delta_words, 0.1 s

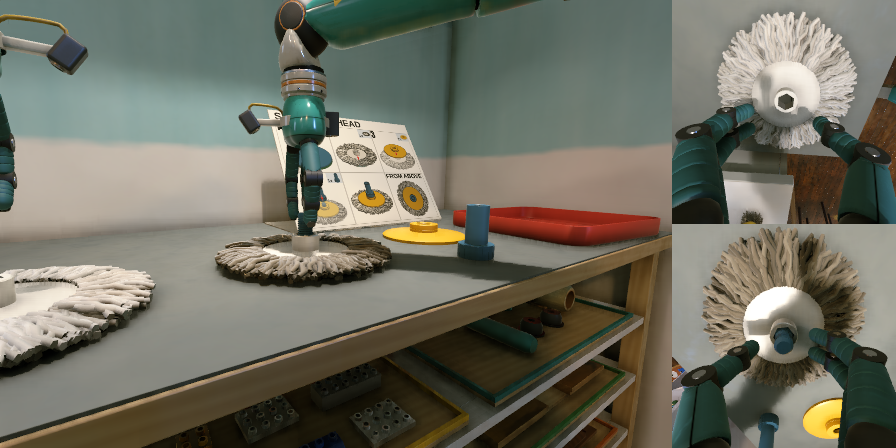R -42 46 444, 0 100 0, -26 0 97, 55, tips 0 -36 145, 12 35 147, -12 35 146. L -282 14 245, -2 100 0, 55 2 -83, 64, tips 0 41 145, 12 -40 147, -12 -40 146. Base. Camera 113, 0 14 99, 100 0 0

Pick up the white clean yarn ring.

R right 1 down 4 near 1 close 1t500500500i500500500m500499500 L down 8 tipaway 0 close 3t500497500i500503500m500503500
